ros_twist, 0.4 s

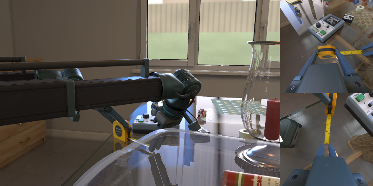R 811 -68 20, -8 46 -88, 99 16 0, 15. L 769 95 65, 71 11 -70, 17 -98 2, 63. Camera 349 -704 335, 53 83 -18, 84 -54 0

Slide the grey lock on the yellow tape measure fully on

right_twist: {linear: {x: 0.036, y: -0.223, z: 0.001}, angular: {x: 0.01, y: 0.00, z: 0.01}}
right_gripper: {position: 0.000}
left_twist: {linear: {x: 0.000, y: 0.000, z: 0.000}, angular: {x: 0.00, y: 0.00, z: 0.00}}
left_gripper: {position: 0.058}
